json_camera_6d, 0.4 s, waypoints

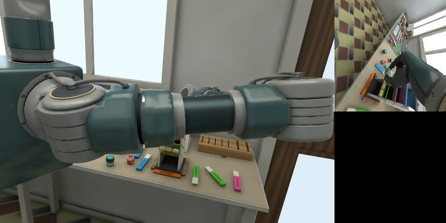R -27 102 780, 0 74 67, -97 -16 19, 10, tips 15 29 124, 15 63 125, 6 45 63, -10 42 56, -22 42 51. Base. Camera 542, 8 -95 -32
{"arm": {"position": [-0.027, 0.102, 0.780], "rotation": [-0.249, 0.647, -0.720, -0.968, -0.163, 0.189], "gripper": 0.010, "thumb": [0.015, 0.029, 0.124], "index": [0.015, 0.063, 0.125], "middle": [0.006, 0.045, 0.063], "ring": [-0.010, 0.042, 0.056], "little": [-0.022, 0.042, 0.051]}, "base": [0.000, 0.000, 0.000]}

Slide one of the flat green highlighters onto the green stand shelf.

{"arm": {"position": [-0.019, 0.088, 0.827], "rotation": [-0.250, 0.649, -0.719, -0.968, -0.163, 0.189], "gripper": 0.000, "thumb": [0.017, 0.049, 0.117], "index": [0.019, 0.043, 0.118], "middle": [0.006, 0.045, 0.063], "ring": [-0.011, 0.042, 0.056], "little": [-0.022, 0.042, 0.051]}, "base": [0.000, 0.000, 0.000]}
